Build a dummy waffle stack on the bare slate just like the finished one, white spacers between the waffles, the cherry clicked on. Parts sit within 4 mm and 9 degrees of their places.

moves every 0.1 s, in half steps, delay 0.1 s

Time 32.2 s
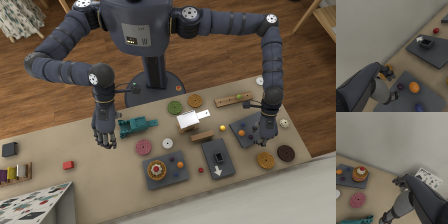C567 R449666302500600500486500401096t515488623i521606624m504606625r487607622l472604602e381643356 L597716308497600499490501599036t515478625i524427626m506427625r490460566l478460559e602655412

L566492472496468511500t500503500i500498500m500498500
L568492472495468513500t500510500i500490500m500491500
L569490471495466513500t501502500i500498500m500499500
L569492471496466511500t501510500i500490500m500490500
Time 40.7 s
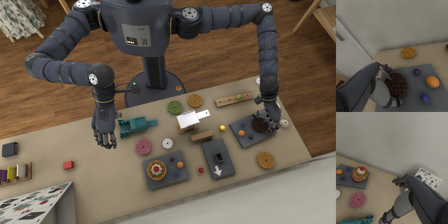C567 R449667302500600500486500401096t515488623i521606624m504606625r487607622l472604602e381643356 L608723325480596481431500572073t515496624i523408626m507409625r490457556l478458551e601657431

Lt500504500i500496500m500495500
Lt500511500i500491500m500488500r500502503l500501504
Li500494500m500487500r500501503l500501503
Lm499488500r500502507l501502506
Lr500501503l501501502
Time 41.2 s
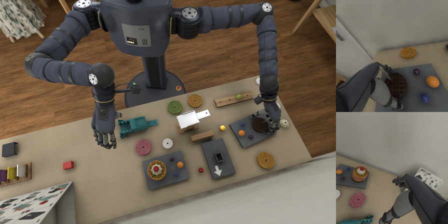C567 R449667302500600500486500401096t515488623i521606624m504606625r487607622l472604602e381643356 L608723325480596481431500572093t515506625i523398626m507399625r490458558l478459553e601657431

Ll501502503
Lm499499500r500500502l501501503
Lm499500501r500499503
Lm499501501
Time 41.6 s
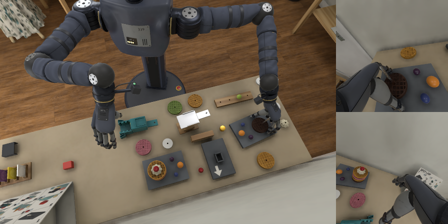C567 R449667302500600500486500401096t515488623i521606624m504606625r487607622l472604602e381643356 L608723325480596481431500572095t515508624i523402627m506394625r490459563l479462558e601657431

Lm500502501r500500502
L500498500m500503500l500500501
L500478500m500504500r500501501
L498452499r500501501
L498424499m500502500
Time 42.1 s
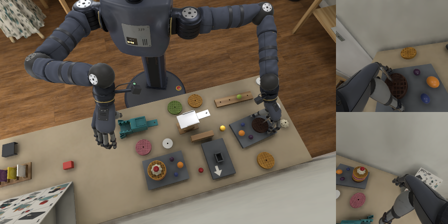C567 R449667302500600500486500401096t515488623i521606624m504606625r487607622l472604602e381643356 L609721325480596481431500572094t515508624i523402627m506396625r490459565l479461559e601657431

L499404502e498504512
L501396503e499506508
L506406507501498498500t500496500i501498499m500504500
L526458527507490494500i501499499
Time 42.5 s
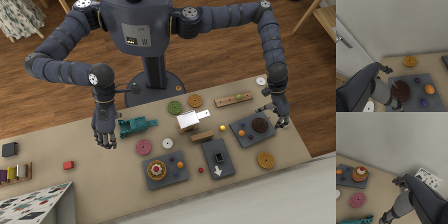C567 R449666302500600500486500401096t515488623i521606624m504606625r487607622l472604602e381643356 L609702325480596481431500572093t515508624i523402627m506398625r490460566l479461560e601657434

L549510551512482490500t500496500i500503499m500505500
L562538562517478489500t500498500m501500500
L564546563517476489500t500496501i500496499m500502500r500500499l500499499
L564548563518476487500t500497500i500497499m500503500r499500500l500499500e496496522
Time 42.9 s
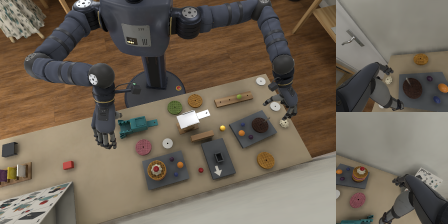C567 R449667302500600500486500401096t515488623i521606624m504606625r487607622l472604602e381643356 L618700334487598487423499564084t515503625i523406627m506403625r490460566l479461560e600656438

L562548562516478487500t500496500i500507499m500505500r500500501e495500519
L552550554513480488500t500498499i500509499m500505500r500500501
L542552542512484492500t500497499i500507499m500505500
L526546523507490494500t500496500m500505500
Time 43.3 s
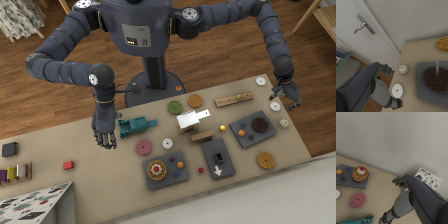C567 R449667302500600500486500401096t515488623i521606624m504606625r487607622l472604602e381643356 L631711347497600497414499550076t515499625i523409626m506407625r490460566l479461560e599655442

L510538508t500496500i500502500m500502500r500500499
L500522500t500491501i500505501m500505500r500500497l500500498
Lt500499500i501500500m500501500r500500499l500501500
Li500499500r500500501
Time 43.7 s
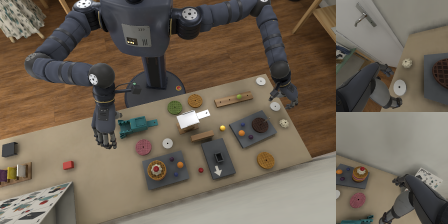C567 R449667302500600500486500401096t515488623i521606624m504606625r487607622l472604602e381643356 L634719351500600500411500546067t515494625i523413625m506411625r490460565l479460559e599655441

Ll500500501
Li500499500m500499500r500500501
hold
L499508502
L500520504
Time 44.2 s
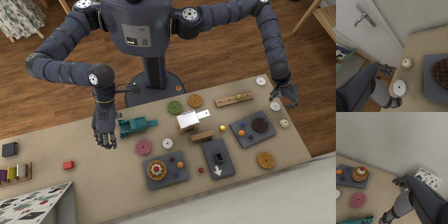C567 R449667302500600500486500401096t515488623i521606624m504606625r487607622l472604602e381643356 L634719350500600499411500546068t515494624i524412625m506412625r490460566l479461560e599655441

L500532504502500501500
L501536503
L500532500
L500524500
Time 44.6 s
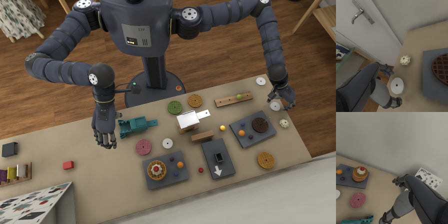C567 R449666302500600500486500401096t515488623i521606624m504606625r487607622l472604602e381643356 L634725351499600500411499547068t515494624i524412625m506412625r490460566l479461560e599655440

L499514502
hold
hold
hold
